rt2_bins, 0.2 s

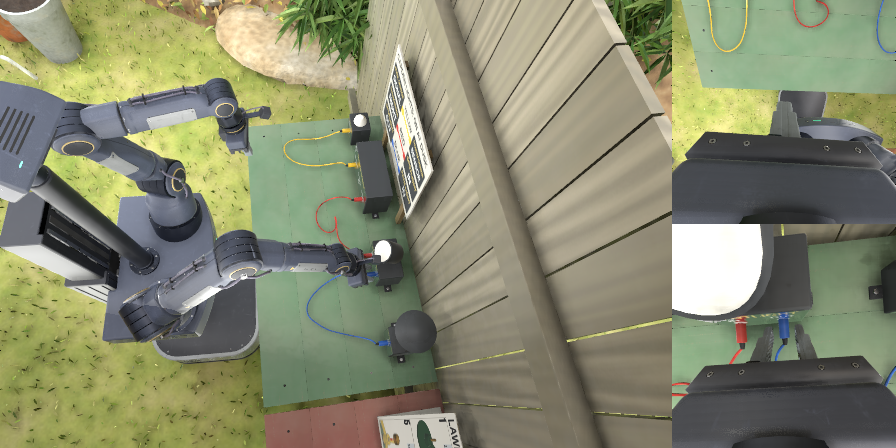R 665 -83 56, 51 2 -86, 5 -100 0, 30. L 325 222 331, 13 -1 -99, 0 -100 1, 0. Base. Camera 471 -425 1315, 8 38 -92, 100 -9 5

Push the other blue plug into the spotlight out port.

0 124 128 142 128 128 130 184 128 128 128 128 128 128 199 128 128 128
